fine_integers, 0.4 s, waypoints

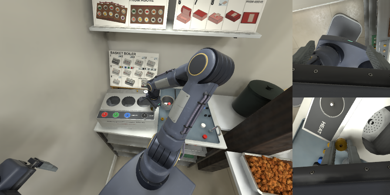R 291 -412 158, 0 0 -100, 97 -22 0, 23. L 250 157 381, 0 0 -100, 34 -94 0, 110. Base. Head -47 48. Camera 24 -58 765, 46 -49 -74, -73 -68 0
29139,-41219,15753,24554,19565,-55,2324,25029,15656,38131,30936,5391,39,11000,0,0,0,-8195,8394

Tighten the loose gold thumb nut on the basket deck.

28867,-40991,15592,30697,6677,-71,1329,25062,15653,38126,30931,5391,36,11000,4,-1,2,-8192,8394
